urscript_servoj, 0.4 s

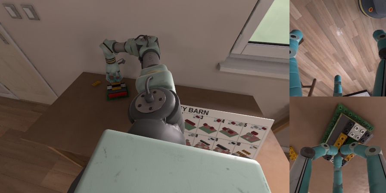R joints 70 80 -85 65 -114 90 22, 381 -675 859, 0 0 -100, -43 90 0, 9, tips 0 -9 139, 13 7 137, -13 7 137. L joints 110 39 66 113 -70 -115 -28, 51 606 1086, 0 0 -100, 0 -100 0, 142, tips 0 82 147, 71 -41 147, -71 -41 147. Torso joints 368. Base. Head -78 47. Camera 41 -78 1402, 14 -66 -73, -98 -21 0
servoj([1.2254, 1.3987, -1.4771, 1.1291, -1.9826, 1.5730, 0.3875]) # right
rq_move(238) # right
set_thumb([0.000, -0.009, 0.139]) # right
set_index([0.013, 0.007, 0.137]) # right
set_middle([-0.013, 0.007, 0.137]) # right
servoj([1.9163, 0.6761, 1.1581, 1.9721, -1.2268, -2.0063, -0.4804]) # left
rq_move(0) # left
set_thumb([0.000, 0.082, 0.147]) # left
set_index([0.071, -0.041, 0.147]) # left
set_middle([-0.071, -0.041, 0.147]) # left
set_torso([0.368])
set_base([0.000, 0.000, 0.0000])
set_head([-1.3572, 0.8242])

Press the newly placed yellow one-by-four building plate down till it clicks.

rq_move(255) # right
set_thumb([0.000, 0.001, 0.138]) # right
set_index([0.004, 0.002, 0.139]) # right
set_middle([-0.004, 0.002, 0.139]) # right
set_base([0.000, 0.000, 0.0001])
